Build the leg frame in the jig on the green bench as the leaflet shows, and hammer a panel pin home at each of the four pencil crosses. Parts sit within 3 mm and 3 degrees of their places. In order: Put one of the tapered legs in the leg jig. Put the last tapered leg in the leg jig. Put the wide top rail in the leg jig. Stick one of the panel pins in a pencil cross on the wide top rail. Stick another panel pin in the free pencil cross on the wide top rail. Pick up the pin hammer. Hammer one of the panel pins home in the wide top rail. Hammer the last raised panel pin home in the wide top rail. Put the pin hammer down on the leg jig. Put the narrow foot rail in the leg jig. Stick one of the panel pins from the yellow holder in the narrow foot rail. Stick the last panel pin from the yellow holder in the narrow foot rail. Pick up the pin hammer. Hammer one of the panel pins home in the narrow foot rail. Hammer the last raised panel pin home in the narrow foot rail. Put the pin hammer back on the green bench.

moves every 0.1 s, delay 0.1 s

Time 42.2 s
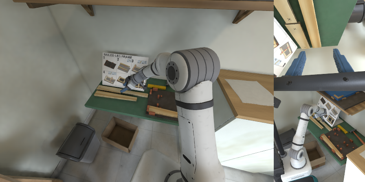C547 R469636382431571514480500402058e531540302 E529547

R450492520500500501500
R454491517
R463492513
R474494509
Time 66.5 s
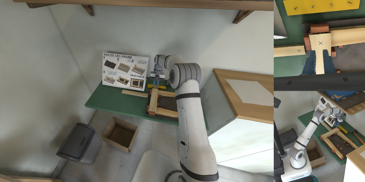C547 R542653401496599485598500478014e548559322 E529547

R505501531519500496500
R506505533515500496500
R505510533508500498500
R505514529
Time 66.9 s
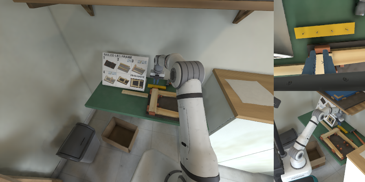C547 R544653412501600506598500478014e547559322 E529547

R505515522501500500500
R503511512
R501505505
hold
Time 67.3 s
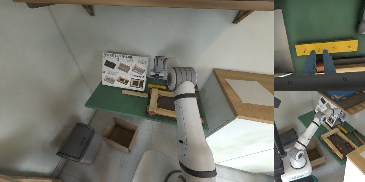C547 R546659422502600509598500478014e548569328 E529547

hold
hold
hold
R499507499
R498513498
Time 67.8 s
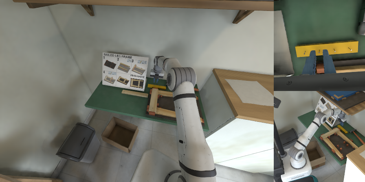C547 R546659422502600509598500478014e548569328 E529547

R498517498
R499514499
R500510499
R500507499
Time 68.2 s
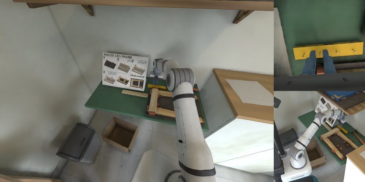C547 R545665421502600509598500478014e548571329 E529547

R499504500
R499502500
hold
R500500499500500500485
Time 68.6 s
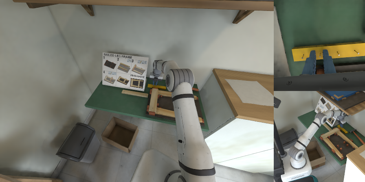C547 R545667421502600509598500478014e548572329 E529547

hold
hold
hold
R500499500
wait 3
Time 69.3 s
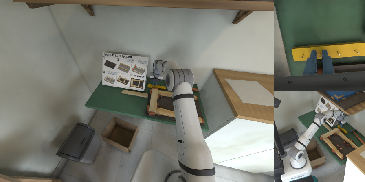C547 R545667421502600509598500478003e548572329 E529547

hold
hold
R499494500
R499486500
R499477500
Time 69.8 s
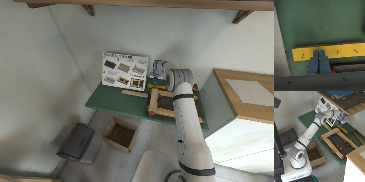C547 R545667421502600509598500478002e548571329 E529547

R499466497
R497456486501499500500
R494467472500498500500
R500501501500500500500
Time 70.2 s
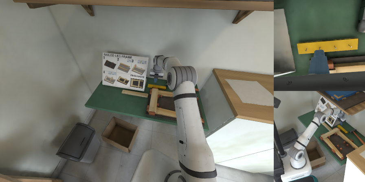C547 R545655420502600510598500478000e547565326 E529547

hold
hold
hold
hold
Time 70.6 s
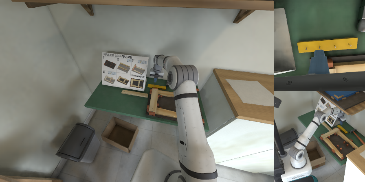C547 R545656419502600509598500478000e547565325 E529547

R500502501500500500514
R501506505500500500513
R502508506
R502508506
